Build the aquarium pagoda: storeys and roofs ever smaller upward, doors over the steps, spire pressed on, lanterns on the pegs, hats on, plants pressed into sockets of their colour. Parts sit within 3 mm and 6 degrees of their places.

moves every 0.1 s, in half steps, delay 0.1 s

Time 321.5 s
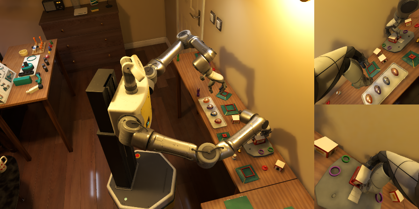C542 R630787484501600499598499520053t513516634i526585635m507585636r488547560e540739421 L576748546500600500400500504040t514477634i525421635m507421635r488421631e534700632

Rt501521497
Rt501521497
Rt501521497 Lt500502501i500497501m500499500
Rt501521497 Lt498510502i500488503m500493501r500508497
Rt501521497 Lt496521502i501478502m500481502r500528481
Rt501521497 Lt496526499i500477499m500473500r500535458
Rt501521497 Lt497522497i500480497m500475499r500523451
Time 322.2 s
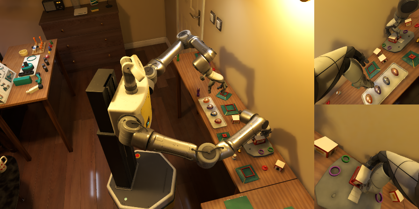C542 R630787484501600499598499520053t513516634i526585635m507585636r488547560e540739421 L576748546500600500400500504072t511493636i526403638m507407637r488443618e534700632

Rt501521497 Lr501506465
Rt501521497 Lm500494499r501500487
Rt501521497 Lr501500494
R498500499t501519497i499491499 Lt500498501i500501501r500500497
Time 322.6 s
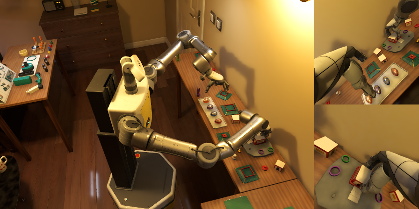C542 R630787484501600499598499520053t513516634i526585635m507585636r488547560e540739421 L576748546500600500400500504104t509510633i525388635m507388635r489457575e534700632

Rt500509499i499496500m500496499 L512512503500498500500t501493501i500505501m500504500r500499497
Rt500499500i500501500m500501500 L530530510500496500500t502490501i500508501m500507500
L551548519500494500500t502489500i500508499m500510500
L564558522501490498500t502490500m500510500
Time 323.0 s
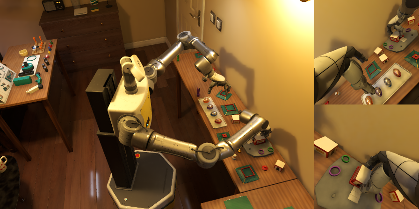C542 R630787484501600499598499520056t513514634i526586635m507586636r488547560e540739421 L580752547499600500400499502090t510501634i525398638m507393635r489456571e534702633

Rt500499500i500501500m500501500 L570566525501490498500t501497500i501502498m500511500
R496496498t500499500i500502500m500502500 L572570524499490497500t501497500i501501499m500505500
R497484497t499495500i500506500m500506500r500499502 L570568525499490497500t500498500i500505500m500504500
R495468496i500506500m500506500r500498505 L566564523499490497500
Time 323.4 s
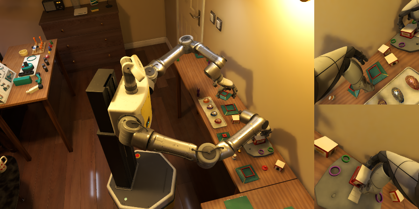C542 R630787484501600499598499520059t512513634i526588635m507588636r488547560e540739421 L596767553499600500400499495076t511494634i526401635m507404635r489456571e536710632

R487460479r500499506 L550558516499492497500t500495500m500503500
R475462457t500499500r501499506 L527550509t500501500m500501500
R462472435r501499505 L510532502t500501500i500501500m500499500
R453482420502498501500r500499504e464510425 Lt500501500m500499500
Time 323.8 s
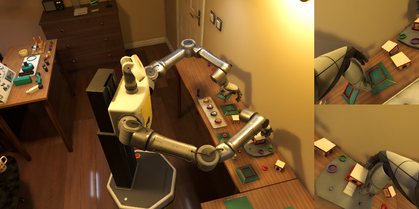C542 R627780478501600499598499520068t512509634i526593635m507593636r489545568e538736415 L605779556499600500400499490071t512492634i525405635m507406635r489456571e539717631

R450490412r500499503
R450494412501498503500
R450494412
R450494412499498502500
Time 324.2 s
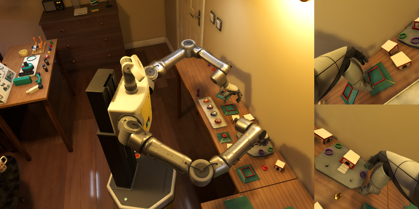C542 R617778460502600499598499522068t512509634i526593635m507593636r489543571e529737398 L606780556500600500400500490071t512492634i525405635m507405635r489456571e539717631

R450494412 L498498499
R450494412501498503500
R450494417e443504444
R456494423501498503500e445506451
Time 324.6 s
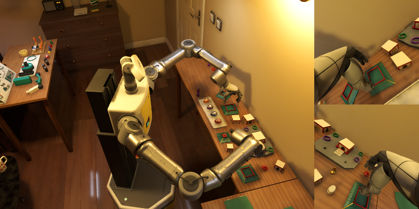C542 R606777441501600499597499523068t512509634i526593635m507593636r489543571e516736382 L606780556500600500400500490071t512492634i525405635m507405635r489456571e539717631

R467506443
R480522464
R490522483
hold
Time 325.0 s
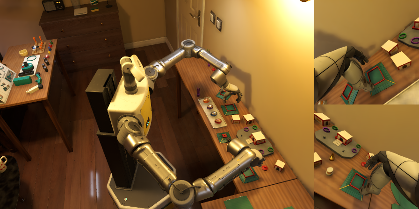C542 R601779431501600500597500524068t512509634i526593635m507593636r489543571e507737373 L606780556500600500400500490071t512492634i525405635m507405635r489456571e539717631

hold
hold
R496498498
hold
L498510499
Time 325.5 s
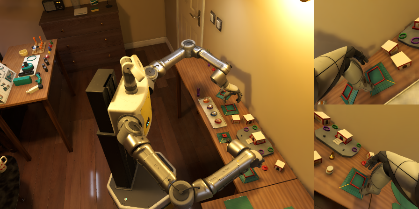C542 R600780430500600500597500523068t512509634i526593635m507593636r489543571e506738373 L606780556500600500400500490071t512492634i525405635m507405635r489456571e539717631

L498528499
L498540499
L498546499
L497542501
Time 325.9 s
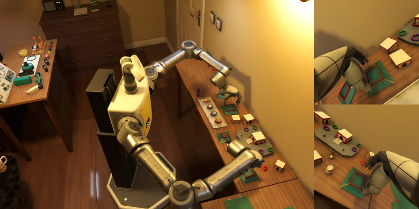C542 R600780430500600500597500523068t512509634i526593635m507593636r489543571e506738373 L606785556500600500400500490071t512492634i525405635m507405635r489456571e539720631

L496532498
L498518499
hold
L497498501
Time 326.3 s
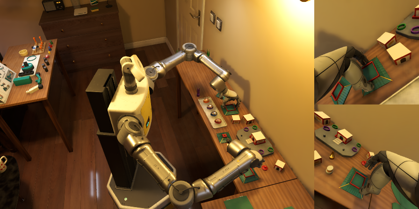C542 R600780430500600500597500523068t512509634i526593635m507593636r489543571e506738373 L606793556500600500400500490071t512492634i525405635m507405635r489456571e540724630

hold
Lm500501500
Lt501497500i500504500m500504500
Lt501493500i500508500m500508500
Lt502490500i500510500m500505500
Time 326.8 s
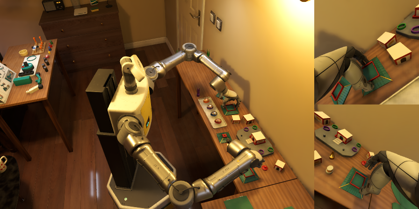C542 R600780430500600500597500523068t512509634i526593635m507593636r489543571e506738373 L606793556500600500400500490067t512491634i525408635m507408635r489456571e540724630

Lt501496500i500505500m500505500
Lt500501500i500501500m500501500
Lt500494500i500503500m500503500r500500499
Lt501486499i500506500m500506499r500500497
Lt501482498i499508499m500507498r500500497
L499486497t501484498m500507498r500500497
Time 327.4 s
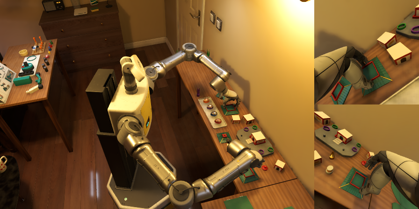C542 R600780430500600500597500523068t512509634i526593635m507593636r489543571e506738373 L606793556500600500400500490056t513485634i526414636m507413635r489456570e540724630

L500466494t501482497i499511499m500510498r500500497
L506454474500498500500t501482497r500500497
L514452450t501482498r500500497
L524456428502496501500t501482498i499510499r500499497
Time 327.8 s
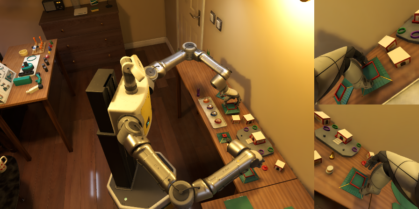C542 R600780430500600500597500523068t512509634i526593635m507593636r489543571e506738373 L606787554500600500401500490054t513485634i526415636m507414635r489456566e541722629

L527462414502496501500t501481497r500499497
L528464406501496498500t501481497m500508498r500499497
R497498501 L528464406501496498500t501481497r500499498
L529468404501496498500t501482498i499509499
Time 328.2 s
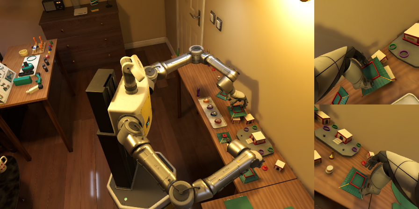C542 R600780430500600500597500523068t512509634i526593635m507593636r489543571e506738373 L613779536500600500401500487054t513485634i526415636m507415635r489455562e552721614

L529474404498496499500t501481498r500498499
L530480402498496499500t501481497
L532486403499496497500t501481497
L532490403501496498500t501481497
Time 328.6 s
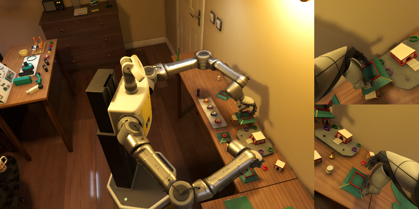C542 R600780430500600500597500523068t512509634i526593635m507593636r489543571e506738373 L620774515499600500401499484054t513485634i526415636m507415635r489453560e561720593

L532494403499496497500t501482498
L530498406499496497500t501482498
L526500416499496497500t501481497
L520510437t501481497m499508499
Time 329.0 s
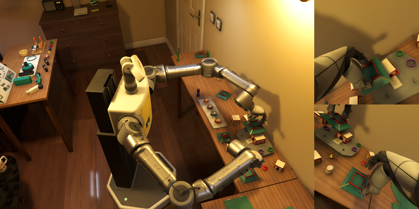C542 R600780430500600500597500523068t512509634i526593635m507593636r489543571e506738373 L627773494499600500402499480054t513485634i526415636m507414635r489453560e565719569

L513522462t501481497
L506522485t501481497
Lt501482497m500509498
Lt501482497
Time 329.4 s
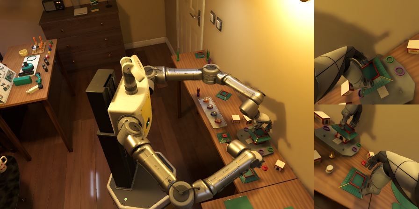C542 R600780430500600500597500523068t512509634i526593635m507593636r489543571e506738373 L630777484499600500402499479054t513485634i525415636m507414636r489453560e565721557

Lt501482497
Lt501482497
Lt501482497
Lt501482497
Lt501482497
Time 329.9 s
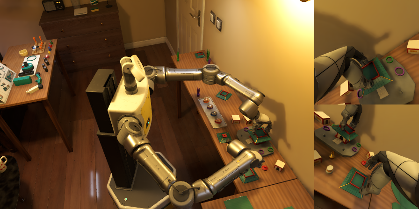C542 R600780430500600500597500523068t512509634i526593635m507593636r489543571e506738373 L630777484500600500402500480054t513485634i525415636m507414635r489453560e565721558

Lt501482498
L498498504t501482498
Lt501482498
Lt501481497
Lt501481497
Lt501481497
L497498503500498500500t501482497
L495502507498498499500t501482497
L495506507496498498500t501482497
L496510505t501482498
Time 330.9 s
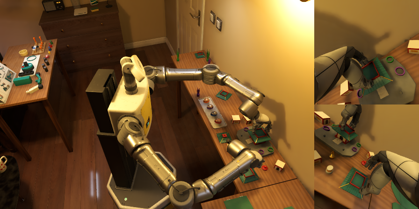C542 R600780430500600500597500524068t512509634i526593635m507593636r489543571e506738373 L630777484500600500402500479054t513485634i525415636m507414635r489453560e565722558

L498510504t501482498
L499508502t501482498
L499506502t501481497
Lt501481497
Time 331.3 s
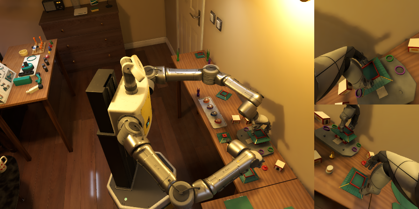C542 R600780430500600500597500523068t512509634i526593635m507593636r489543571e506738373 L630780485500600499402500478054t513485634i525415636m507414635r489453560e566723559

Lt501481498
Lt501481498
Lt501482498
L497500503t500488499i500506499m500505499
Lt500497500i500501500m500501500
Lt500501500i500499500m500499500
hold
Lt500501500i500499500m500499500
hold
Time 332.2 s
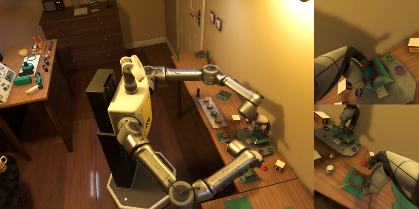C542 R600780430500600500597500523068t512509634i526593635m507593636r489543571e506738373 L630780485500600499402500478058t512487634i526413636m507413635r489453560e566723559

Lt499503500i500496500m500496500
Lt499505500i500494500m500494500r500502504
Lr500503507
Lt500502500r500503507
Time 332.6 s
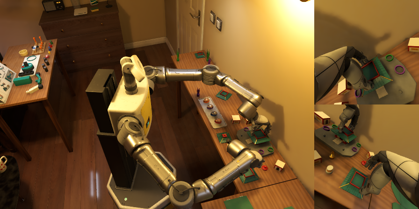C542 R600780430500600500597500524068t512509634i526593635m507593636r489543571e506738373 L630781485500600499402500478067t512491634i526408636m507408635r489454563e565723559

L499492502r500501506
L499474502r500500504
L497456503498494499500r500500503
L497446503496484498500
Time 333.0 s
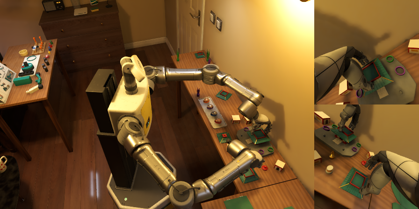C542 R600780430500600500597500523068t512509634i526593635m507593636r489543571e506738373 L630777485501600498403500478069t512492634i526407636m507406635r489456570e566722559

L498448506494476498500
L497460512493468497500
L496478520493466497500
L495490528493464497500
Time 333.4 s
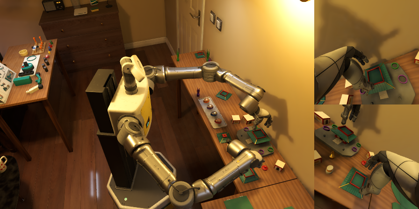C542 R600780430500600500597500523068t512509634i526593635m507593636r489543571e506738373 L630768486503600494409501459069t512492634i526407636m507406635r489456571e565717558

L495496533495464496500e502512496
L496500535495464496500e500512500
L495504537493464495500
L495504539493466495500
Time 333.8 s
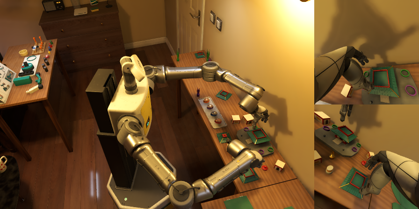C542 R600780430500600500597500523068t512509634i526593635m507593636r489543571e506738373 L630768493509599490423501436069t512492634i526407636m507406635r489456571e565717559

L495504539495466496500
L495506539496464494500
L495506539496464494500e499498502
L495506539496464494500e501492498
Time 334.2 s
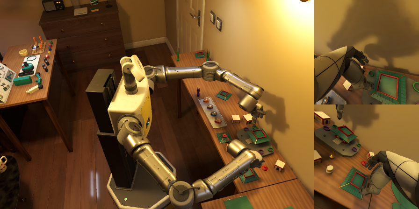C542 R600780430500600500597500524068t512509634i526593635m507593636r489543571e506738373 L629769500516598489443500418069t512492634i526407636m507406635r489456571e566718562

L495506539496464494500e502488496
L495508539498466495500e499488497
L494508541499466493500e500488496
L496508542499464493500e500492494
